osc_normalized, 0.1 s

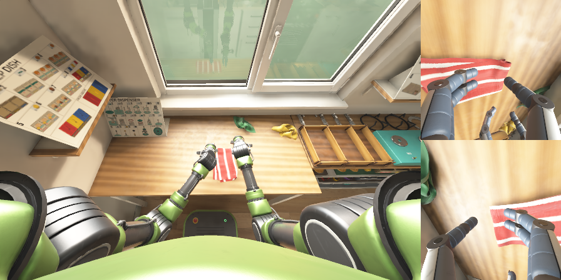R 566 -168 874, 31 0 -95, -94 11 -31, 46, tips 0 -32 145, 12 31 146, -12 31 146. L 512 -25 874, 30 -18 -94, 95 2 30, 45, tips 0 32 145, 12 -31 147, -12 -31 146. Base. Head 0 58. Camera 101 0 1708, 53 0 -85, 0 -100 0

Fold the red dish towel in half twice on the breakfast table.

[0.005, 0.018, -0.010, 0.017, 0.053, 0.005, 0.27, 0.000, 0.000, 0.000, 0.000, 0.000, 0.000, 0.000, 0.000, 0.000, 0.030, -0.018, 0.001, -0.008, 0.060, 0.008, 0.28, 0.000, 0.000, 0.000, 0.000, 0.000, 0.000, 0.000, 0.000, 0.000, 0.000, 0.000, 0.000, 0.000, 0.000]
